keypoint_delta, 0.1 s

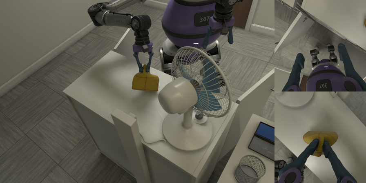R -54 692 739, -2 90 -44, -99 2 10, 11. L 273 599 762, 0 100 0, -99 0 -13, 100. Camera 1617, -10 75 65, 99 13 0

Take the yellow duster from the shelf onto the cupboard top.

R491505492475503504485502511 L500500500
